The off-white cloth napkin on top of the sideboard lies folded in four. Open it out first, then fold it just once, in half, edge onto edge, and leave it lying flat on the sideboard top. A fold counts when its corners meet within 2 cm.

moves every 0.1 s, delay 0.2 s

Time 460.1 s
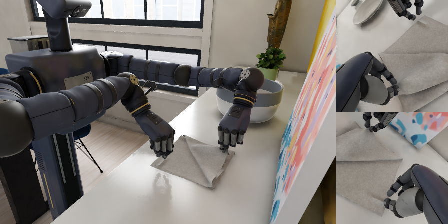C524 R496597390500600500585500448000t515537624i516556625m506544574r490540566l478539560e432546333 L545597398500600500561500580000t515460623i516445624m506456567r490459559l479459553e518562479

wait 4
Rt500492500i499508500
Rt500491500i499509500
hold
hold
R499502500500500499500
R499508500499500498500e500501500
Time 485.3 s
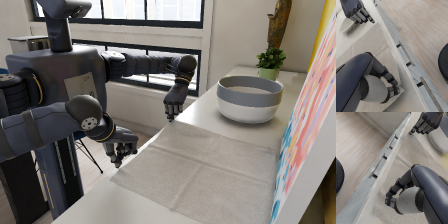C524 R466597380500600500547500588000t514541624i518552626m506544569r490541561l479540555e389559319 L504597451500600500547500588000t514462625i516447626m507455563r490457556l478458551e506566547

hold
hold
hold
Rt501504498
hold
hold
Ri500497499
hold
hold
hold
hold
Rt500504499
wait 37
Ri501498499
hold
Ri500498499
hold
hold
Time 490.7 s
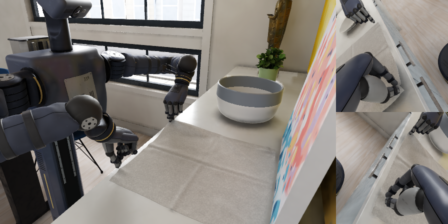C524 R466597380500600500547500588000t514541624i518552625m506544569r490541561l479540555e389559319 L504597451500600500547500588000t514461625i516447626m507455563r490457556l478458551e506566547

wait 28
Ri500497499
hold
Ri501497499
Rt501501499i501500500r500500501
Rt500493500i499508501m500500503r499500502l500500502
Rt500486500i497515501m500500505r500499505l500500503
Rt500485500i497514500m500500505r500498504
Rt500491500r500499503l500500502
hold
hold
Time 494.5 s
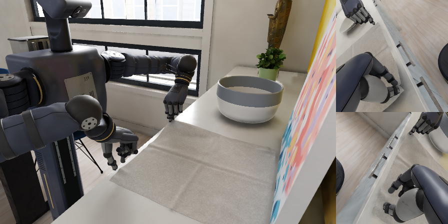C524 R466597380500600500547500588014t514527624i515567626m506544574r490540566l479540558e389559319 L504597451500600500547500588000t514461625i516447626m507455563r490457556l478458551e506566547

Rt500501501
hold
Rt501501500
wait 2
R499503498
R497508495500500499500
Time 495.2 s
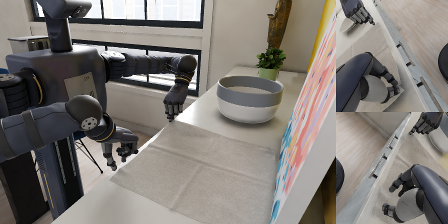C524 R466597380500600500547500588014t515527624i515568626m506544574r490540566l479540559e389559319 L504597451500600500547500588000t514461625i516447626m507455563r490457556l478458551e506566547

R496512495501500499500
R497514497
R499513499
R500510500
R500506500t500501500
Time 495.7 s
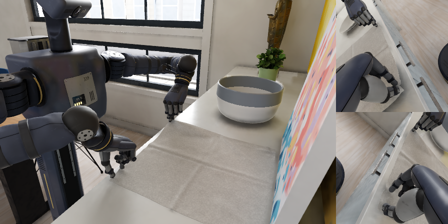C524 R465604378500600501547499588014t515527624i515568626m506544574r490540566l479540559e386561319 L504597451500600500547500588000t514461625i516447626m507455563r490457556l478458551e506566547

R500502500t500499501i500499500
Rt500503500i500495499
Rt501508498i501490497m500500497r500500497l500500498
Rt501509498i501490498
Rt500505499i500495499m500500497r500500497l501500497
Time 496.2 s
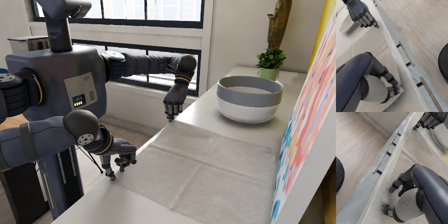C524 R465604378501600501547499588009t515530624i516563625m506544573r490540565l479540559e386562319 L504597451500600500547500588000t514461625i516447626m507455563r490457556l478458551e506566547

Rt500500501i500499500m500500497r500500497
Rt500498501i500501500m500500497r500500497l501501498
Rm500500497r500501498l500501498
Rt500497501i500501501m500500499l500500499
Rm500500501r500501501l500499501
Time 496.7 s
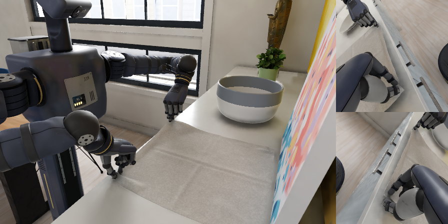C524 R465604379501600501547499588002t516535623i516560624m507544568r490540561l479540555e386562319 L504597451500600500547500588000t514461625i516447626m507455563r490457556l478458551e506566547

Rm500500502l500499502
Rm500500503r500500502
Rr500500502l500500502
Rm500500502
Rr500500502
Rm500500501l501500501
hold
Rm500500501
hold
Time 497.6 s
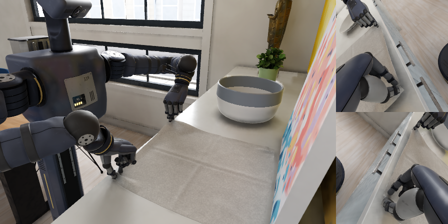C524 R465604379501600501547499588003t515534624i516560625m507543573r490541565l479539559e386562319 L504597451500600500547500588000t514461625i516447626m507455563r490457556l478458551e506566547

hold
Rt499497501
hold
Rl500500501
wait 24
R500501500
R501501502t500501500i500497500l500500499
R502501502t501506498i501493498m500500497r500500497l500500497
R502502502t501507498i501492498
R502501503m500500497r500500497
R501500503m500500497r500500497l501501498
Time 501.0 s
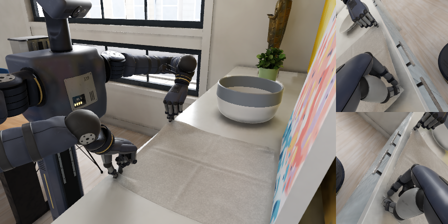C524 R465604379501600501547499588000t516538622i517555624m507544570r490541562l479540557e387562319 L504597451500600500547500588000t514461625i516447626m507455563r490457556l478458551e506566547

Rt500502500m500500497l501501498
Rm500500497r500500497l501501498
Rt500503500i500497499m500500497l500500498
Rm500500497r499501497l500500498
R500496500t500503499l500500498
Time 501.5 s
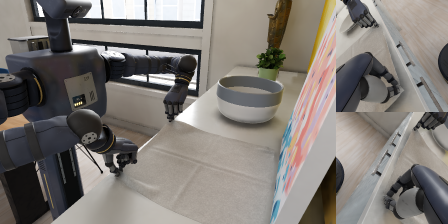C524 R466604380501600501547499588000t516539623i517554624m507544566r491541559l479541553e388562319 L504597451500600500547500588000t514461625i516447626m507455563r490457556l478458551e506566547

R500491500t500504499m500501498l500501498e501494500
R500483501499500500500i500496499r500501499e504489500
R500480501r500502499l500501499 L500500500
R500486500i501495499
R500495499500500501500
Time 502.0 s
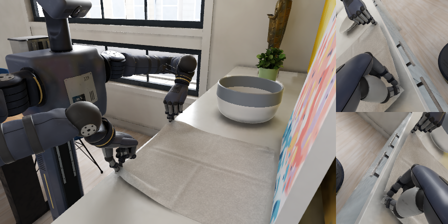C524 R466597380501600500547499588000t515539623i516554624m507545563r490543556l478542551e389559319 L504597451500600500547500588000t514461625i516447626m507455563r490457556l478458551e506566547

hold
Rt501505498i501495498
hold
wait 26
R499484502t500505499 L498484501
R497466503i500496499 L496466501t502489497
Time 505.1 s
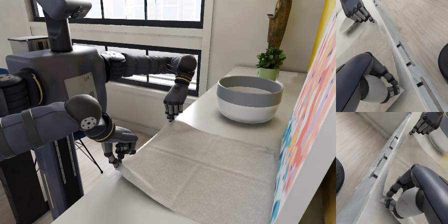C524 R466597380500600500547500588000t516539623i517553624m507545563r490543556l478542551e389558319 L504597451500600500547500588000t514461625i516447626m507455563r490457556l478458551e506566547

R496455504t500504499r500500501l500500501 L494455501i501508497
R495450504m500500501 L494450502t501490497m500500501r500500501e507482491
R496448503 L495448502l501500501e508480489
R496448503l501499501 L495448502e509479486
R496448503r500499501 L495448502m500500501r500500501
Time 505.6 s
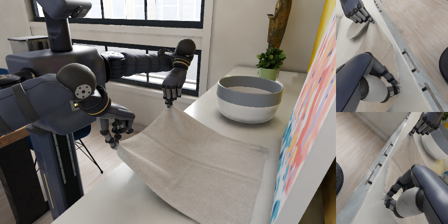C524 R464576382500600500547500588000t515539623i516553625m507545563r490543557l478542552e392550319 L501575452500600499547501588000t514461625i516447626m507455564r490457556l478458551e509558543

R496447503m500500501 L496447501l500501501
R496448502 L496448502
R497447502t500504499 L496447502e506473480
R497447502e513473509 L497447502e503469481
R497447502e512470511 L497447502
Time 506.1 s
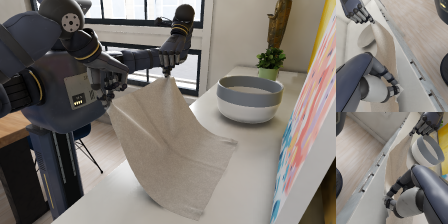C524 R462547383500600500547500588000t515539623i517553625m507545565r490542558l479541552e399538322 L499547453500600499547501588000t514461625i516447626m507455565r490457558l478459552e514546533

R497447502 L497448502
R497448502 L497448501
R499449500 L499449500
R501451499e513470518 L500450499
R502457499 L502457499
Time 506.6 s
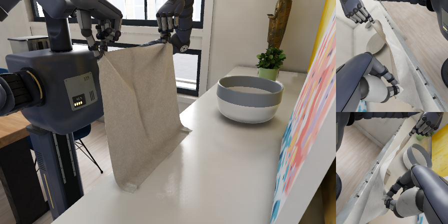C524 R460518384500600500547500588000t515539623i516553625m507545565r490542558l479541552e407522329 L498517453500600499547501588000t514461625i516447626m507455565r490457558l478459553e514528521

R503466499 L504467498e492475484
R513486494 L513487493e493484494
R524506488 L523506487e498496498
R532519482 L532518483e505506495
R536525480 L536525480e508512491
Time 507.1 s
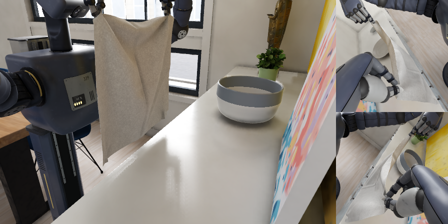C524 R466502381500600500547500588000t515539623i516553625m507545565r490542558l479541552e413514336 L503502451500600500547500588000t514461625i516447626m507455565r490457558l478459553e511518515

R534529481 L534529481e509515491
R531531483 L531531483e508516494
R529533485 L529533484
R528534485 L529534485
R530534484 L529534484
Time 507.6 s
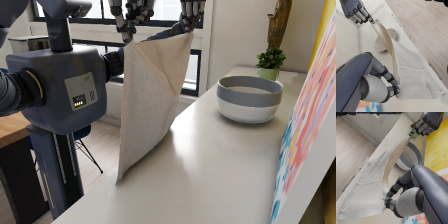C524 R482516372499600501547500588000t515539623i516553625m507545565r490542558l479541552e420522334 L520516442500600500547500588000t514461625i516446626m507455565r490457558l478459553e515526511

R530534483e509515499 L530534483
R530534484e511513501 L530534484
R529533484e513513503 L529533484
R529533484 L529533484
R530534484 L529534484
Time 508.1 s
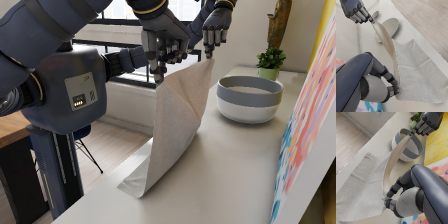C524 R500537362499600501547500588000t515539623i516553625m507545565r490542558l479541552e427531334 L538537432499600500547501588000t514461625i516446626m507455565r490457558l478459553e519535505

R530534484 L529534484
R529534485 L529534484
R528533485 L528533485
R527532485 L527532485
R523527488 L523527487
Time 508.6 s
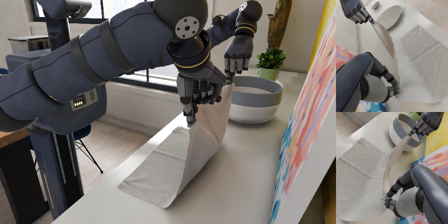C524 R515554355499600501547500588000t515539623i516553625m507545565r490542558l479541552e438538340 L552554424499600500547501588000t514461625i516446626m507455565r490457558l478459553e520541493

R516521492 L516521491
R499513500 L499512501e503506508
R482506509e475508475 L482506510e506511533
R469504516 L470505517e507515545
R465507520 L465508519
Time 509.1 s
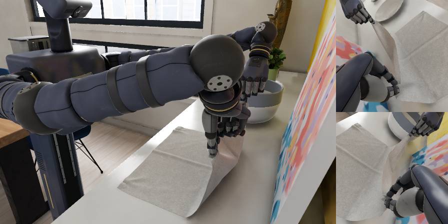C524 R521566352500600500547500588000t515539623i516553625m507545565r490542558l479541552e439542340 L558566421500600500547500588000t514461625i516446626m507455565r490457558l478459553e520545492

R465514519 L465514519
R467520518 L467519519
R468522517 L468522518
R468523517 L468523517
R470523516 L470524516
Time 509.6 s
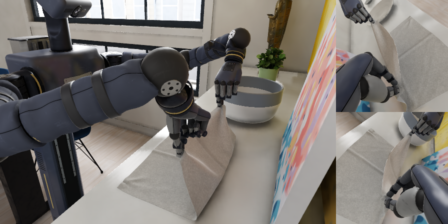C524 R504574361500600500547500588000t515539623i516553625m507545565r490542558l479541552e420551327 L541573430501600500547500588000t514461625i516447626m507455565r490457558l478459553e520555515

R474523514e476509491 L474524514
R480521511 L480521511
R485516508 L486516509
R492509504 L492508505
hold
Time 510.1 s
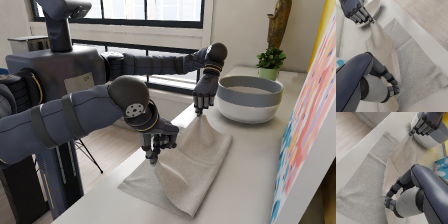C524 R490586368500600500547500588000t515539623i516553625m507545565r490542558l479541552e408556322 L527585437500600500547500588000t514461625i516447626m507455565r490457558l478459553e516563528

R500500500
R500500500
hold
L500500500
hold
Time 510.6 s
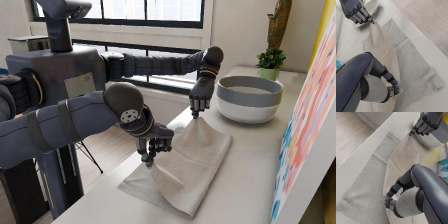C524 R489587369500600500547500588000t515539623i516553625m507545565r490542558l479541552e408557322 L526587438500600500547500588000t514461625i516447626m507455565r490457558l478459553e516563529

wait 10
R493504501494500503500 L491504501506500497500
R485508503488500506500 L482508502512500493500
R481511505486500508500 L478511502515501492500
R481512506485500508500 L477512503515500492500
R482515508485500508500 L478515505515500492500
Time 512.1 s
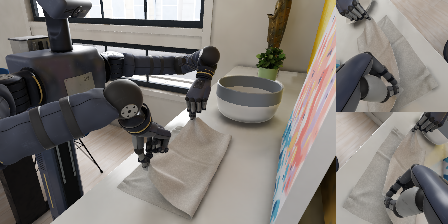C524 R484589369494599489547513588000t515539623i516553625m507545565r490542558l479541552e408554322 L521589439506599511547487587000t514461625i516447626m507455565r490457558l478459553e517561526

R483517509486500508500 L479517506514500492500
R485518509488500507500 L481518507512500493500
R488517508491500504500 L484518506508500496500
R493515505500500500500 L491516504500500500500
R497513502508500496500e485508495 L497513502492500505500
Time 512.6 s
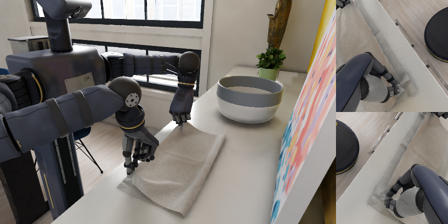C524 R475598373481591464543541581000t515539623i516553625m507545565r490542558l479541552e413553323 L510598443520591536543459581000t514461625i516446626m507455565r490457558l478459553e519560520

R498509500513500493500 L499508502487500507500
R499505499514500492500 L500504502486500508500
R499503498514500492500 L501502502485500508500
R499502497515500492500 L502502502485500508500
R498501497515500493500 L502502503485500508500
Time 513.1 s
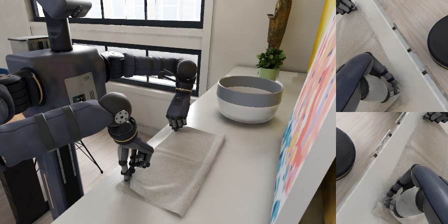C524 R474604374491598484546519587000t515539623i516553625m507545565r490542558l479541552e401558320 L509603443509598516547482587000t514461625i516446626m507455565r490457558l478459553e514566533

R499501498513500493500 L501501503486500508500
R500501499508500496500 L501501502492500505500
hold
R500500499500500500500
L500500500500500500500
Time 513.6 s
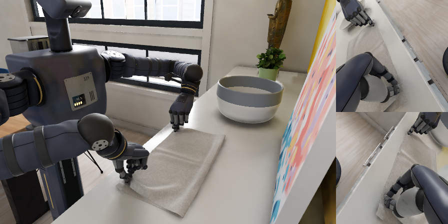C524 R473604374500600502547498588000t515539623i516553625m507545565r490542558l479541552e393563319 L509604444498600497547503588000t514461625i516446626m507455565r490457558l478459553e509569541

L500500500
hold
Ri501497499 Lt501492497i501508497m500500501
R500501499t500498500i500502500m499500502r500500502l501500502 L501500501t501498498i500502499m500500502r500501502l501500502
R499501498t500489501i499512501m499499505r500497503l501499504 L501500502t501509499i499490500m500501505r500502504l501501504
R498500497t500483501i498518501m500499507r500498506l500499503 L501500503t501517500i499483500m500501507r500502506l500501503
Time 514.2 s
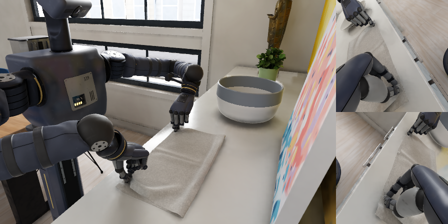C524 R473604373501600502547498588000t515538623i517555625m506545566r490542559l479541553e392563319 L509604444498600497547503588000t514462624i516447625m507455566r490458559l479459554e509569541

R498500497t500483501i499516501m500499506r500500504l501498503 L501500503t501517500i499482500r500501505
R498500497t500486500i499509500m500499504r500500504l500499503 L501500503t500511500m499501504r500500504l500500502
R498500497t500491500m500500502 L502500502t500506500m499500502r500500502
R499501497t500493500r500500502 L502500502t500504500e499495504
R499501498l500500501 L501500503r500500501l500500502e499495503
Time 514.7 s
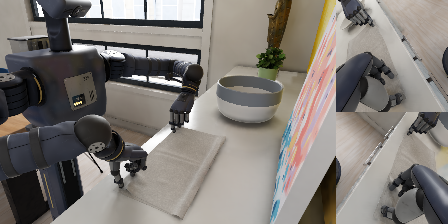C524 R472604372501600502547498588024t515518624i515572626m506543574r490540565l479539558e391562319 L510604445498600497547503588021t515479624i515428625m506457574r490460565l478460558e508569542

R498500498t500498500m500500501l500500501 L501501503
R498500497 L502500503t500500501
R498501497t500503500i500496499 L502500503t500499500i500501500l501501501
R499501497t500508499i501491498m500500498r500500498l500500499 L501500503t500494499i500505499m500500499r500500499l501501499
R499500498t501513499i502488498m500500497r500500497l501500497 L501500502t500499500i499500500m500500501r500500499l500501500
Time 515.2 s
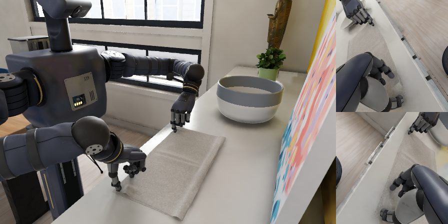C524 R472604370501600502547498588025t515518624i515572625m507543574r490540566l479539559e390562319 L511604447499600497547503588023t515480624i515427625m506457574r490460566l478460559e508568544

R498499498i501490498m500500497 L501499502m500500501r500501500
R499493498t500497501i499508501m500500502r500500502l500500502 L501493502r500500501l500500501
R499485498m500500502r500500502l500500502 L500485502i500499500
R496477499i499510502m500500502r500500502 L499478504
R492472499l500500501 L497472507
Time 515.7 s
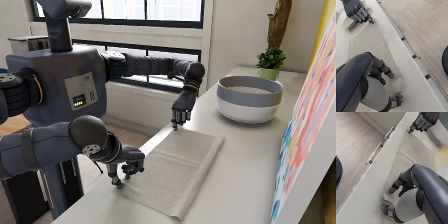C524 R471601369501600502547498588017t515524624i515569625m507543573r490540565l479539559e389562319 L511601448498600497547503588022t515479624i515427625m506457574r490460567l479461560e508567545

R488466498e491486499 L495466512
R484462496 L495461516r500500499
R482462493 L496462519
R481466491 L497466520
R483472490 L499472519
